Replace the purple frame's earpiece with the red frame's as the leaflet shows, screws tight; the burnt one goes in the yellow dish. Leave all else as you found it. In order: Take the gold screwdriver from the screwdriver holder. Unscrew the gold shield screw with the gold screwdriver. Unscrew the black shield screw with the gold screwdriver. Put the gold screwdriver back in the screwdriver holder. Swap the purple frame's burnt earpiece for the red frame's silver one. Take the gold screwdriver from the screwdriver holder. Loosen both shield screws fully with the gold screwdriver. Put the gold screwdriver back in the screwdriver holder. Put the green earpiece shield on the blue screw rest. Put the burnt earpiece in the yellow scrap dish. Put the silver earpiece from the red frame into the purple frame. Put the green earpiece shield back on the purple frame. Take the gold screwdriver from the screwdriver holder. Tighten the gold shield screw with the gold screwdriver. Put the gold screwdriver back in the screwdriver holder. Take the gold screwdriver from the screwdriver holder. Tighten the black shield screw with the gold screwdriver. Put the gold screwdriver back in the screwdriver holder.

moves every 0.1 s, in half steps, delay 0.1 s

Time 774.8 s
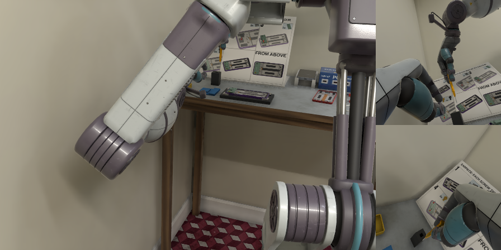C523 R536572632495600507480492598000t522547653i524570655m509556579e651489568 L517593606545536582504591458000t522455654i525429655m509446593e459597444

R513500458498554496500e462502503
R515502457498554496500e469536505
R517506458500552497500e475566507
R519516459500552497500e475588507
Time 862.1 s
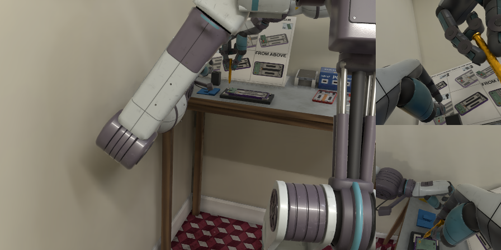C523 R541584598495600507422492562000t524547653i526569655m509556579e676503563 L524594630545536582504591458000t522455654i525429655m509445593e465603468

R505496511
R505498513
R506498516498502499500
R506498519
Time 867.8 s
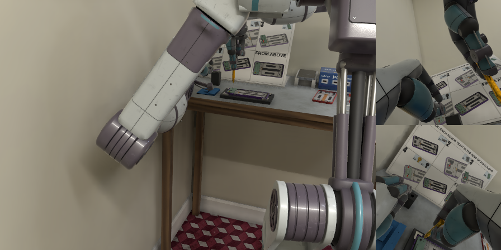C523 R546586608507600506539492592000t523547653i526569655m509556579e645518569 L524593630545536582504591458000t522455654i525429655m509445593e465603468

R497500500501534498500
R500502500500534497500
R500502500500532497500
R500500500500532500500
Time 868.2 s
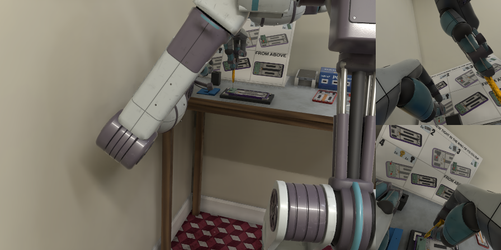C523 R546586608508600503561492579000t523547653i526569655m509556579e637521568 L524593630545536582504591458000t522455654i525429655m509445593e465603468

R498502499500534500500e464490499
R498502499501534498500e461462504
R500500500500532497500e461452504
R500500500498532499500t504519494e463458501
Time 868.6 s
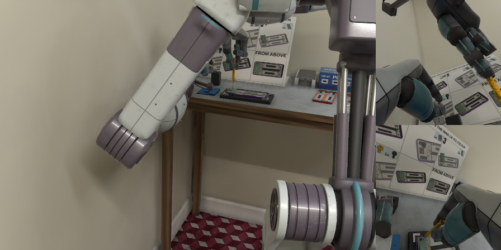C523 R546586608509600502579492561000t523547653i526569655m509556579e630519568 L524593630545536582504591458000t522455654i525429655m509445593e465603468

R499500502500534500500e464462499
R499502502500534500500e464470499
R499500502498532499500e467474499
R499500502498532499500e468476497
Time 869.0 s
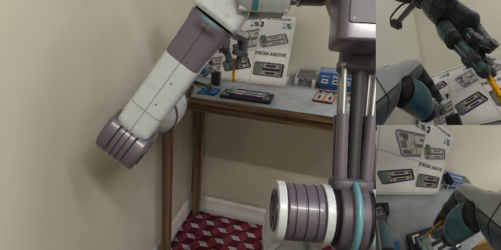C523 R546586607509600499592492539000t523547653i526569655m509556579e622511568 L524594630545536582504591458000t522455654i525429655m509445593e465603468

R499500502498532499500e469480495
R500500500500534500500e472482495
R500500500500534500500e473484493
R500500500500532500500e475488494
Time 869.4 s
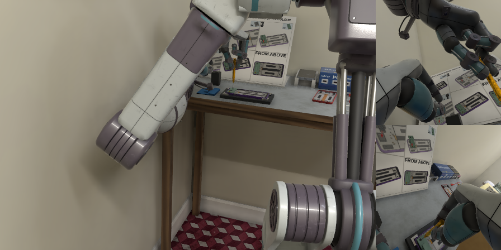C523 R545586607509600497598492516000t523547653i526569655m509556579e616507568 L524593630545536582504591458000t522455654i525429655m509445593e465603468

R500502500498532499500e476490496
R500502500498532499500e478492497
R499500502500532500500e481494496
R499500502500530500500e485496494
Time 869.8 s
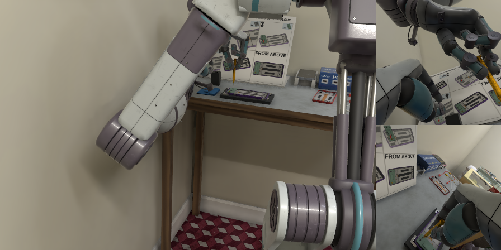C523 R545586607508600495599491491000t523547653i526569655m509556579e610504567 L524594630545536582504591458000t522455654i525429655m509445593e465604468

R500500500499528502500e486498495
R502502501499522502500
R502500501500514500500
R501502498498506499500t505516494i501484494
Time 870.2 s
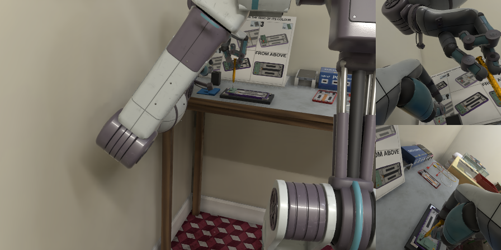C523 R545586607506600493595492471000t523547654i526569655m509556579e608504566 L524593630545536582504591458000t522455654i525429655m509445593e465602468

Rt505518493i501482493
R500500500500500500500t504512496i500488496
Rt504511497i501490497
Rt503509497i501492497
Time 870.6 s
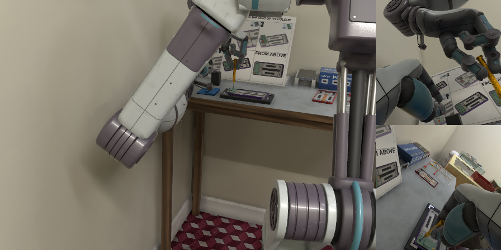C523 R545586607507600493594491468000t523547653i524569655m509556579e607504566 L524594630545536582504591458000t522455654i525429655m509445593e465603468

R499498502t502509497e497492500
R499494502500502500500i501491497
R499492502t500508497
R500492503
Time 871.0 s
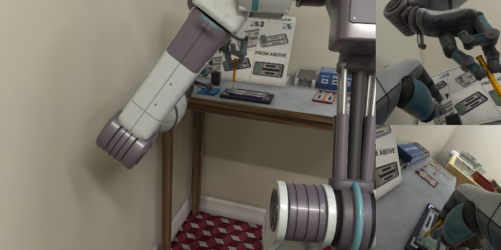C523 R545586607506600493594492468000t525547653i524570655m509556579e607503566 L524594630545536582504591458000t522455654i525429655m509445593e465603468

R499498502
R496500502500502500500
R496502502
hold
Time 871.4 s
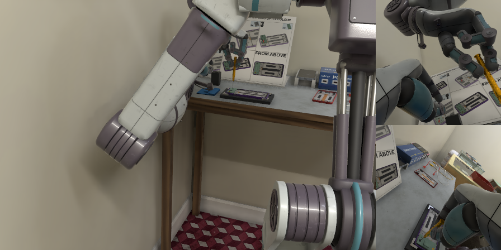C523 R545585608506600493594492467000t525546653i524570655m509556579e607503566 L524593630545536582504591458000t522455654i525429655m509445593e465603468

hold
hold
R500500500499502502500t499509498e498494499
hold
R500500500497504500500
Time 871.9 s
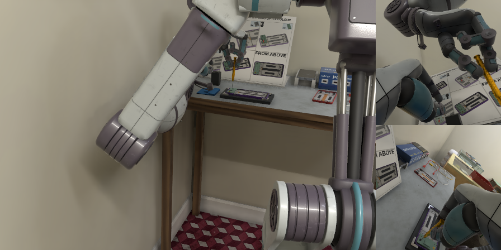C523 R545585608506600492594492466000t524546653i524570655m509556579e606503566 L524593630545536582504591458000t522455654i525429655m509445593e465603468

R501502498
R503500500500504500500
R501502498500504500500
R500502500
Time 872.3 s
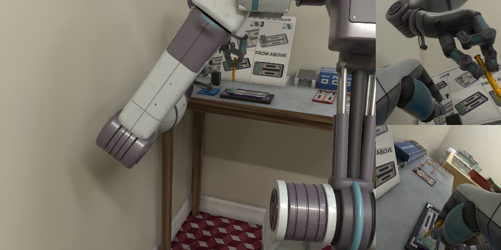C523 R545585608505599491593492464000t524546653i524570655m509556579e606503566 L524594630545536582504591458000t522455654i525429655m509445593e465603468

hold
hold
Rt499508497
hold
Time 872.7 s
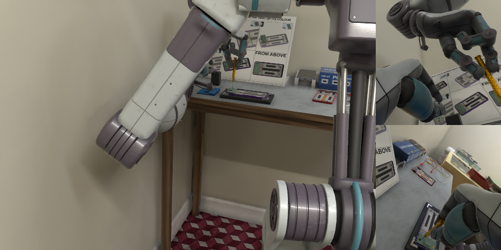C523 R545585608505599491592492463000t524546653i524570655m509556579e606504565 L524594630545536582504591458000t522455654i525429655m509445593e465603468

R501498498502502501500
R501498498503502502500
R501498498502502504500e515504503
R500498500502504504500
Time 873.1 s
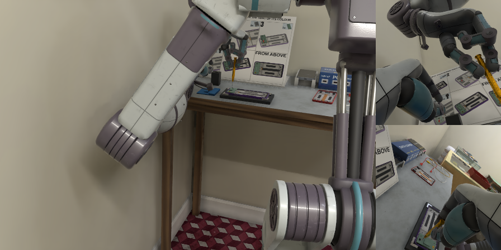C523 R545585608505600492592493462000t523546653i524570655m509556579e607503566 L524594630545536582504591458000t522455654i525429655m509445593e465603468

R502500501
hold
hold
hold
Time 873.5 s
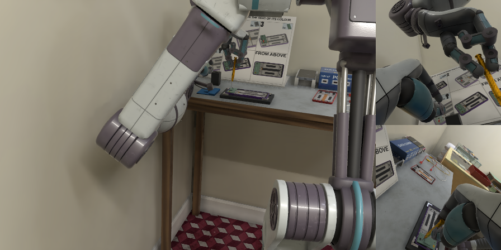C523 R545585608503600493592495460000t522546653i524570655m509556579e609504566 L524594630545536582504591458000t522455654i525429655m509445593e465603468

R500498500501500498500
R500498500501502496500
R500500500501504496500
R500502500501504496500e488494499
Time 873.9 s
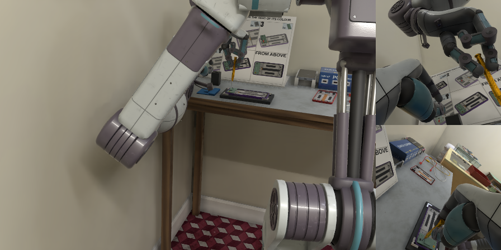C523 R545585608504600493591494460000t522546653i524570655m509556579e608504566 L524593630545536582504591458000t522455654i525429655m509445593e465603468

hold
R498500499500502497500
hold
hold
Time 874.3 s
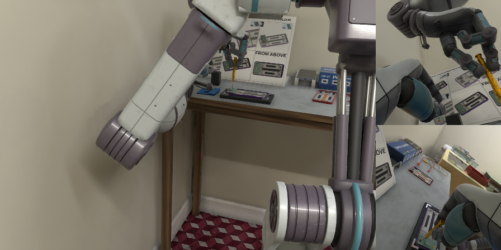C523 R545585608506600494590491458000t522546653i524570655m509556579e606503566 L524593630545536582504591458000t522455654i525429655m509445593e465604468

hold
hold
R499502502500502500500
R500504503
R502504501500504500500e495496497
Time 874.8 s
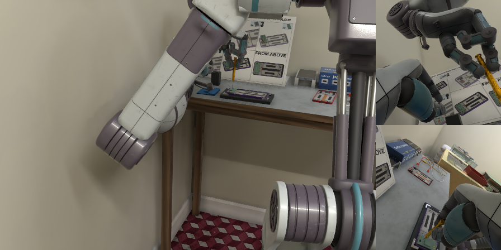C523 R545585608507600493590491457000t522546653i524570655m509556579e606504566 L524593630545536582504591458000t522455654i525429655m509445593e465603468

R500502500
R499502502500504500500t501509498i502489497
Rt500508498i501490497
R500500500
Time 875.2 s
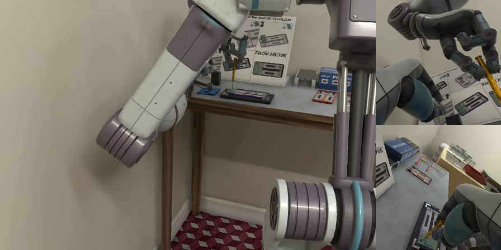C523 R545586608506600493589491455000t522546653i524570655m509556579e604504565 L524594630545536582504591458000t522455654i525429655m509445593e465602468

Rt501509497
hold
hold
R500498500
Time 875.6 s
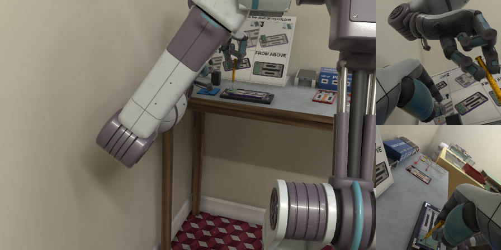C523 R545586608507600493589491454000t521546653i524569655m509556579e605504565 L524594630545536582504591458000t522455654i525429655m509445593e465602468

R500496500500502500500
R500494503
R502492504
hold
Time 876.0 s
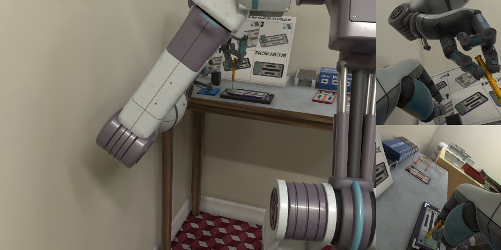C523 R545586608506600493588491454000t521546653i524569655m509556579e605503565 L524594630545536582504591458000t522455654i525429655m509445593e465602468

hold
hold
R502502501500502500500
hold
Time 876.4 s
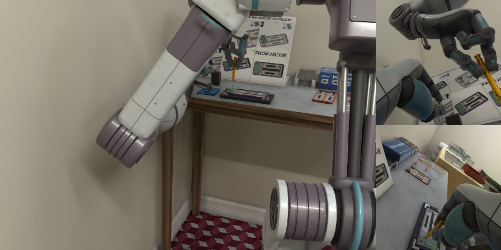C523 R545585608506600493588491453000t521546653i524569655m509556579e605503565 L524594630545536582504591458000t522455654i525429655m509445593e465602468

R502504501500504500500t503509497i501492497
hold
R500502500500504500500
R500502500
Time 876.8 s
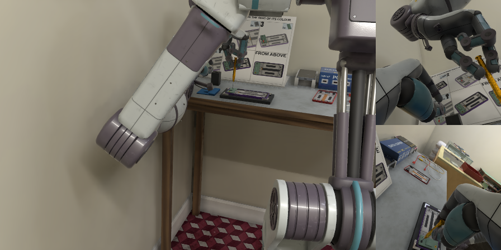C523 R546586608506600493587491451000t521546653i524569655m509556579e605504565 L524594630545536582504591458000t522455654i525429655m509445593e465602468

R500502500500502500500
hold
hold
hold
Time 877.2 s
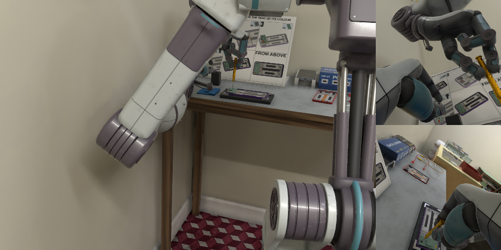C523 R546586608506600493586491450000t521546653i524570655m509556579e605504565 L524594630545536582504591458000t522455654i525429655m509445593e465602468

hold
R500496500 L499500494
R500492500e499486502 L496500488
R500488500500496500500 L495500482
R500486500500492500500 L494500481
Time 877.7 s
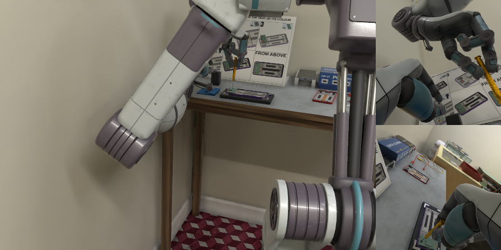C523 R546585608506600493586491450000t521546653i524570655m509556579e605503565 L524594629545536582504591458000t522455654i525429655m509445593e465603467

R501484498502488501500 L493496478
R501488498503482500500e510488502 L494500477
R501488498503472500500e513492502 L494500477
R500488497501466498500t503509498e515492503 L493502475
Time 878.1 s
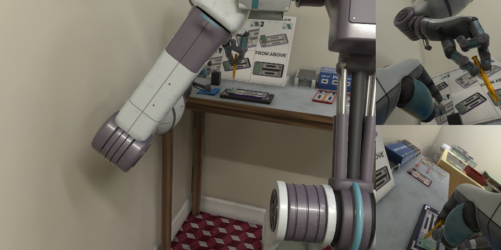C523 R546582608507600495591492458000t521546653i524570655m509556579e606500566 L522593624545536582504591458000t522455654i525429655m509445593e464602462

R500486497503464500500t503510498i502490497e519492504 L493500475
R501492496503464500500t503512497i502489496e525498506 L494504474
R501486498503464500500t503514496i502487496e525494506 L493492475
R501496496500464500500t503515495i502485495e525504506 L492504473
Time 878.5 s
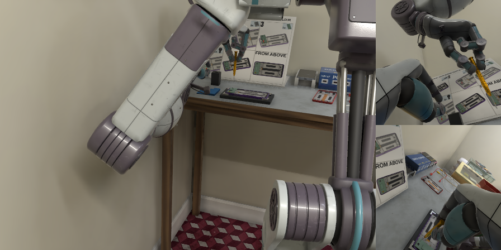C523 R546579608508600498598492483000t522546653i525570655m509556579e610498566 L521593619545536582504591458000t522455654i525429655m509445593e463600457

R498490499503464500500t503517494i503483494e528502505 L491498474
R498488499503464500500t503519493i503481492e528500505 L493498475
R500494497503464500500i503481493e530506506 L494504477
R499488502503464500500e531504505 L492498480
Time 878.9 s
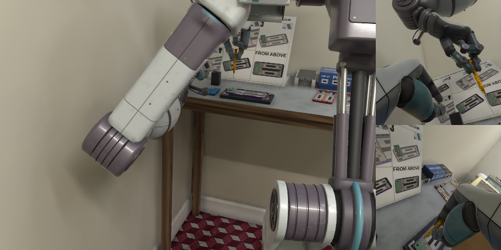C523 R546578608508600501599492511000t522547653i524569655m509556579e616499568 L519593613545536582504591458000t522455654i525429655m509445593e461599451

R499492504503464500500i503482493e528508505 L492500480
R497494508503464500500e529512503 L494500481
R496494512500464500500e529516503 L495502482
R496492517500464500500e529512503 L496498485
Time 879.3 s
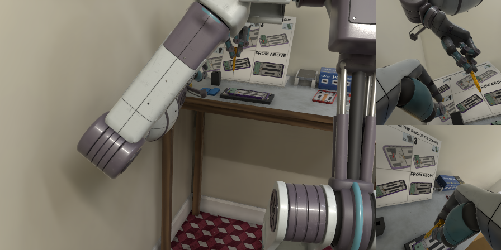C523 R545576609508600505592491537000t521547653i524569655m509556579e622500569 L517593609545536582504591458000t522455654i525429655m509445593e460597446

R495496518502464501500 L497502491
R492494519502464501500e529504503
R492492521502464501500e530514502
R493498524500464500500
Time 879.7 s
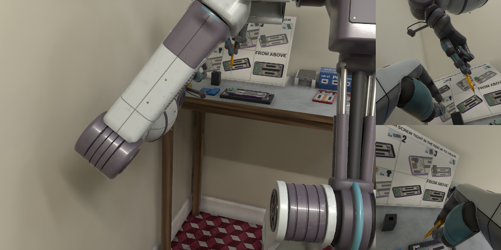C523 R544574613506600507579491561000t521547653i524569655m509556579e628501569 L517593607545536582504591458000t522455654i525429655m509445593e459597444

R492496526502464501500e530508502
R492502526500464503500e536528501
R491502528500464503500e536536501
R489498529502464501500e534530500
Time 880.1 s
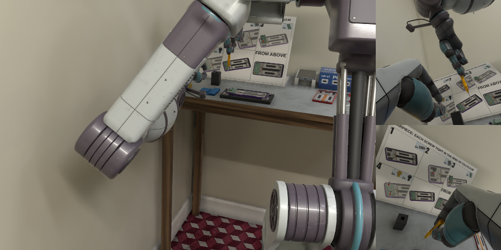C523 R542574618504600508560491580000t521547653i524569655m509556579e635505570 L517593606545536582504591458000t522455654i525429655m509445593e459596444

R489504526500464500500
R488498528500464503500e533516498
R488498531500464503500
R491502530500464503500
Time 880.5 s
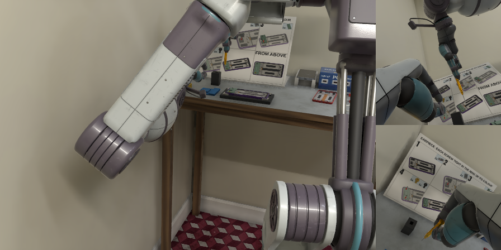C523 R539573624502600509536491593000t521547653i524569655m509556579e641509569 L517593607545536582504591458000t522455654i525429655m509445593e459596444

R491500530500464503500
R491502528500464503500
R491500528500464503500
R492498526500464503500e529506496
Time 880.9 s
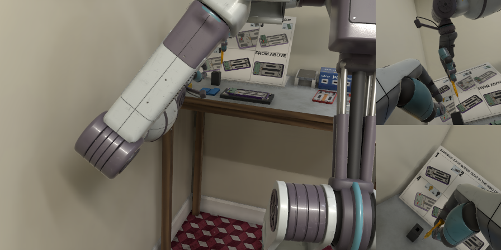C523 R537574630500600509510491599000t521547653i524569655m509556579e646509569 L517593607545536582504591458000t522455654i525429655m509445593e459596444

R491500523500464503500
R492502521500464503500
R493504520500464503500
R495506518499464502500t504518494
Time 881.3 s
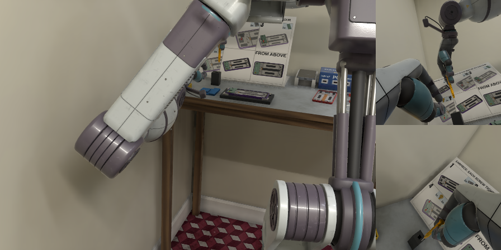C523 R535573635497600509483491598000t521547653i524569655m509556579e651509569 L517593607545536582504591458000t522455654i525429655m509445593e459596444

R496508517499464502500
R495508514498464503500
R499508509498464503500
R498508506500464503500
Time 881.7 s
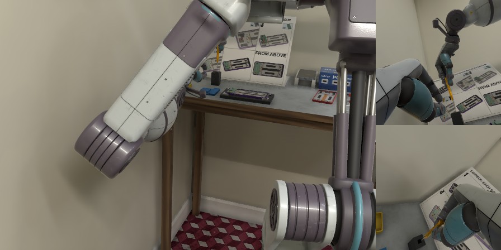C523 R533575639495600507457491590000t522547653i524569655m509556579e655510568 L517593607545536582504591458000t522455654i525429655m509445593e459596444

R499506504500468503500
R500504503499472502500
R500504500499480502500
R500506500499488502500
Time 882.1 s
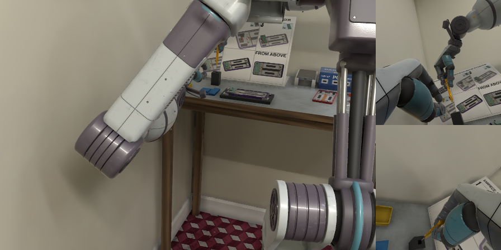C523 R533576640493600506437491577000t522547653i524569655m509556579e658511568 L517593607545536582504591458000t522455654i525429655m509445593e459596444

R498504499499494502500t504516494i503485494
Rt504510497i502490497
R500500500t503508498i501492498
hold
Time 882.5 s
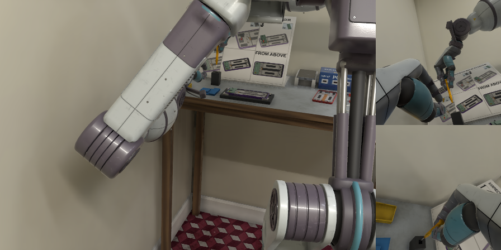C523 R533577640492600505432490573000t522547653i525569655m509556579e658511567 L517593607545536582504591458000t522455654i525429655m509445593e459596444

R500502500i501491497
R500504500
R501506498503500500500
R501506498504500498500
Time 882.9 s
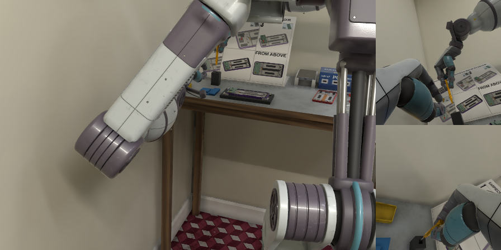C523 R533577640492600506432490573000t523546654i524569655m509556579e658512567 L517593607545536582504591458000t522455654i525429655m509445593e459596444

R501506498504498498500
R500510497
R500516497
R500518500
